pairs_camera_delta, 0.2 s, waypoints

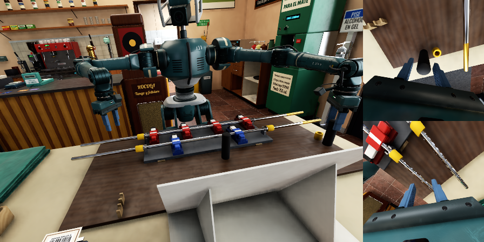R -296 20 720, 7 90 42, -38 41 -83, 41. L 592 11 648, 7 90 42, 34 -42 84, 50. Base. Camera 438, -7 -90 -43

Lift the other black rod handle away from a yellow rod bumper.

L: position x=+0 y=+0 z=+0 rotation rx=-0.1 ry=+0.2 rz=-0.4 grip=-39 | base forward=+0 left=+0 turn_left=+0.0
